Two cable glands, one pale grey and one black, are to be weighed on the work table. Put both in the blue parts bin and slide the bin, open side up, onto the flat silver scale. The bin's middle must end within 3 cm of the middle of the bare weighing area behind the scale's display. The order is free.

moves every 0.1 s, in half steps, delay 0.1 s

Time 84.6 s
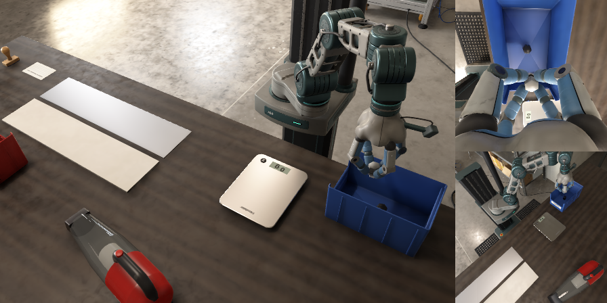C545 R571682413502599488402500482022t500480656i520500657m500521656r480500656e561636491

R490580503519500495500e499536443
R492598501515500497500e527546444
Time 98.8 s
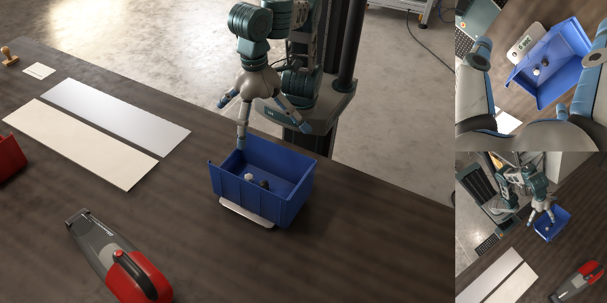C545 R507667444509599494443500418160t500406658i624500638m500593658r376500638e536630504

done
